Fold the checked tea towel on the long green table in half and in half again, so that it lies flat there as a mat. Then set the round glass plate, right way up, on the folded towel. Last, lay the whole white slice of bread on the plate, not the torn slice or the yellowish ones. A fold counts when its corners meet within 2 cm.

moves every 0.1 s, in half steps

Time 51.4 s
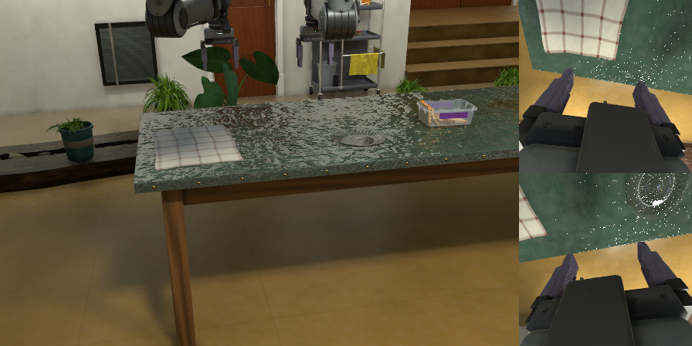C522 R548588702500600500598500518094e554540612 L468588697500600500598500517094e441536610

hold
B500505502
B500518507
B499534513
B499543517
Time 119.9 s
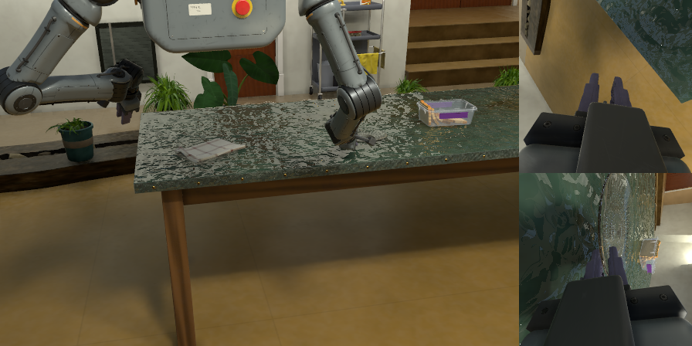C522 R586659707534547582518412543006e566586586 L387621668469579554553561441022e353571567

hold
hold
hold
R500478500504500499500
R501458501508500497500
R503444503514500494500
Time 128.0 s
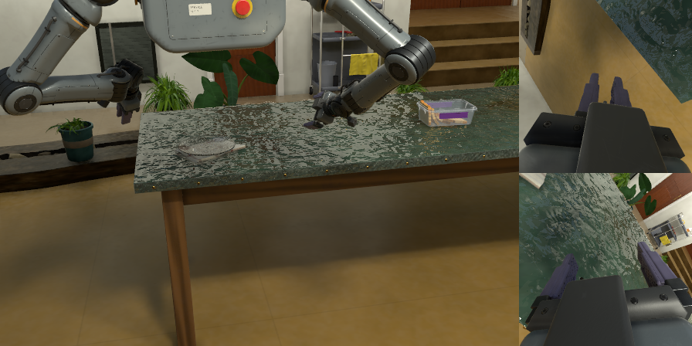C522 R547626691463537585538422550094e592560571 L388621668469579554553561441022e353571567

R590492506489530517500
R592494507489530517500
R590494506489530517500
R586496505489528517500
R583498505486528517500
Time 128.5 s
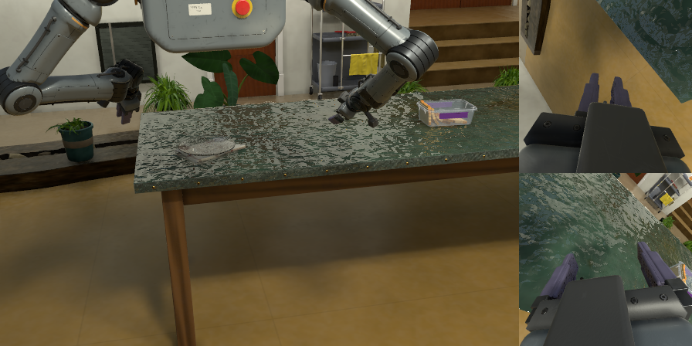C522 R572625692481543588563436544094e592556566 L388621668469579554553561441022e353571567

R576500503482528513500
R565502500477526511500
R559502500477524511500
R561502502476524510500e507496507
R562504500475526511500e500506508
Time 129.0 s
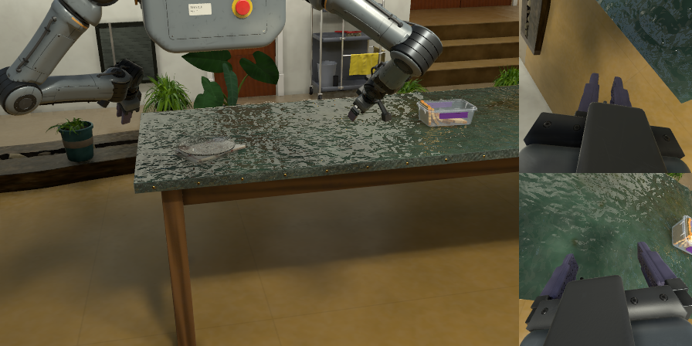C522 R590625692496559580580453538094e594553566 L388621668469579554553561441022e353571567

R561504499475526511500e497514511
R559504497476524510500e499516518
R559504497476524510500e513504527
R561504499475524511500
R561504499475524511500
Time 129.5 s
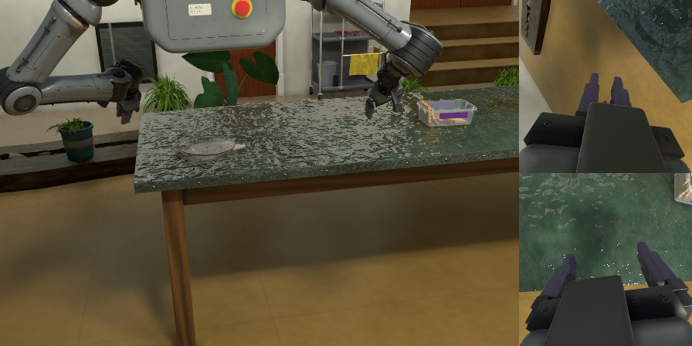C522 R607626692506577564592470527094e596555573 L387621668469579554553561441022e353571567

R559504497475524511500
R558506496475524511500
R558506496475524511500
R558504496476524510500
R558504496476524510500
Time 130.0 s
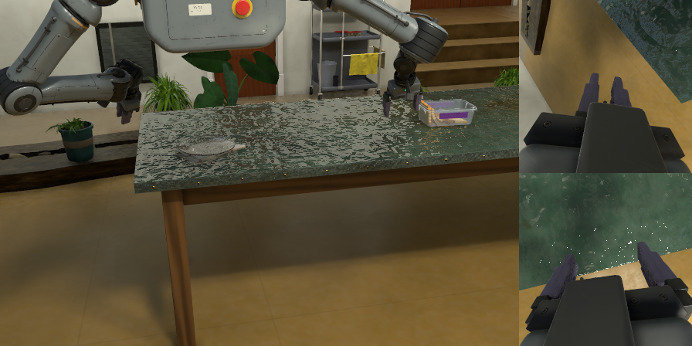C522 R623628690509590543598485510094e604551587 L388621668469579554553561441022e353571567

R557504495475526511500
R558504496475526511500
R557504497476524513500
R555502496475524511500
R554502495476524510500
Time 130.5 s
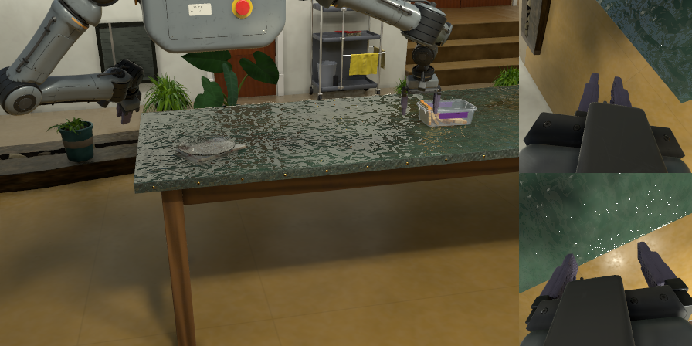C522 R639629689506598518599496488094e609544608 L387621668469579554553561441022e353571567

R545502497480520508500
R535502496483516508500
R534500497484514507500e491474576
R531498497487512504500
R528498497490510501500
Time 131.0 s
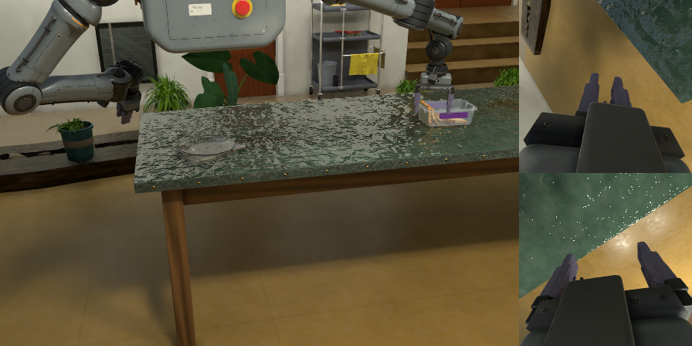C522 R649629688501600504597500474094e608537628 L388621668469579554553561441022e353571567

R517502497492508503500
R506500500494504503500
hold
hold
R500502500
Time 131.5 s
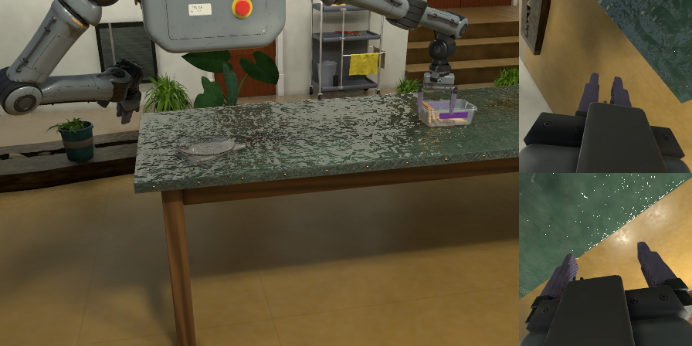C522 R650629688500600500596500472094e605537636 L388621668469579554553561441022e353571567

hold
hold
hold
B499495503
B496487508
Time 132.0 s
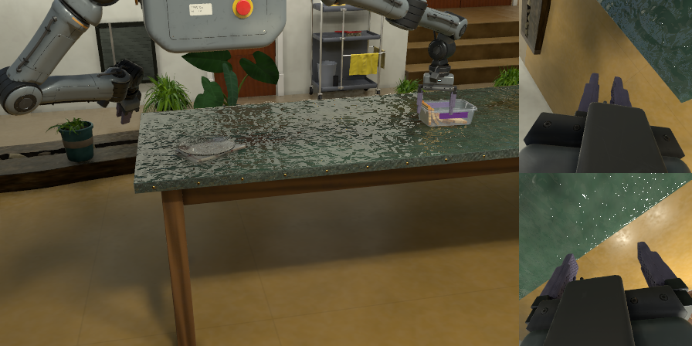C522 R650629689499600500596501472094e605537637 L388621668469579553553561441022e354571566

B493478513
B491470518
B490462523
B488455527
B486449530
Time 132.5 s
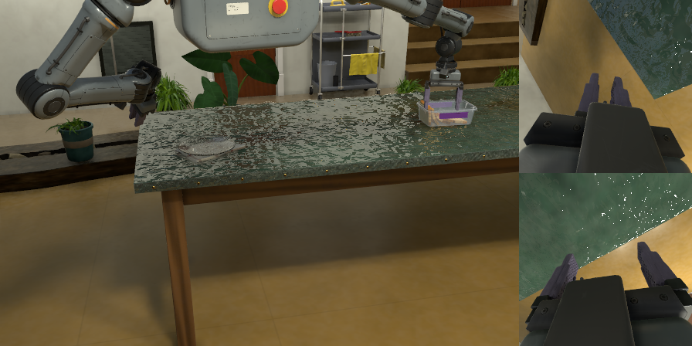C522 R662629703500600500598500480094e619538646 L402621660465579551558561446022e373571557

B485445533
B485440536
B484437538
B483434540
B483434540
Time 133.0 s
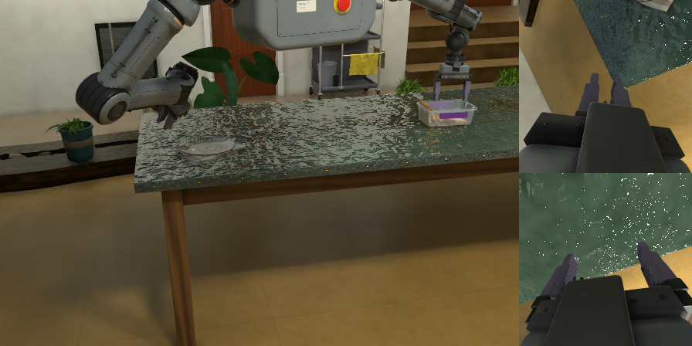C522 R678629730500600500600500495094e643537667 L427621649458579545565561455022e412571544

B483434540
B483435539
B483437538
B484441535
B486446533
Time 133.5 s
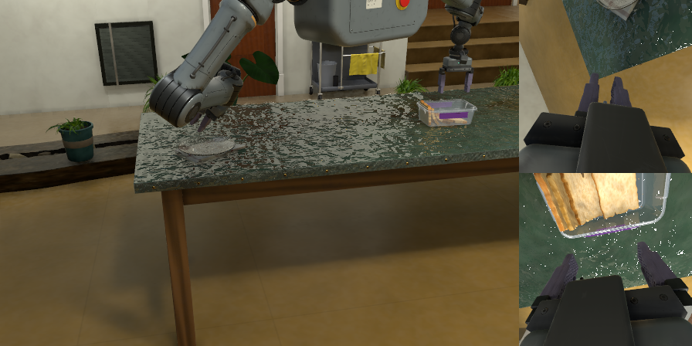C522 R690629758500600500600500509094e665537691 L453621642452579538571561464022e455571536

B487451530
B489458526
B490465521
B492473516
B494480512
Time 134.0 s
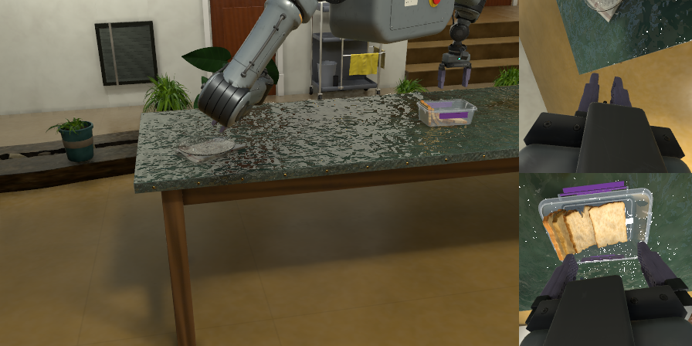C522 R695629776500600500598500518094e676537708 L469621640449579534574561471022e481571534

B497489507
hold
hold
hold
hold
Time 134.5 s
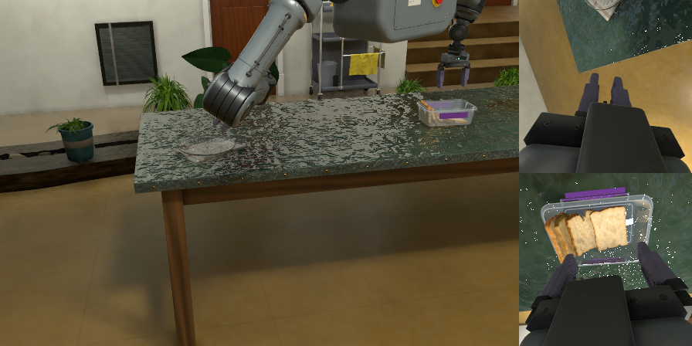C522 R694629777500600500598500518094e677538711 L469621640448579534574561471022e485571534

hold
hold
hold
R500504500 L500504500
R500514500e500516500 L500516500e500516500
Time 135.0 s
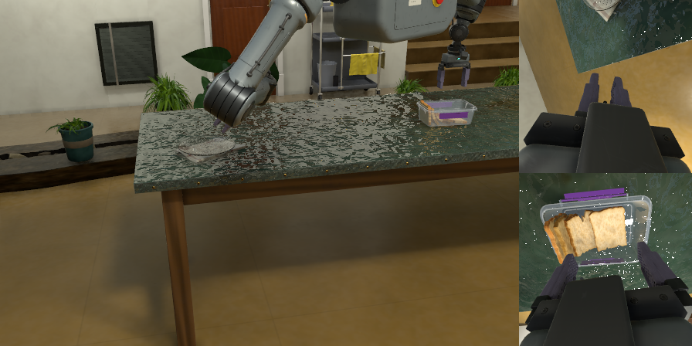C522 R695630778500600500598500518094e677538711 L470622640448579534574561471022e485571534

R500530500e501532499 L500530500e500534500
R501542499e500542500 L501540499e500542500
R500542500e500540500 L500540500e500540500
R499534501e501534499 L499534501e500534500
R500516500e501518499 L500518500e500520500
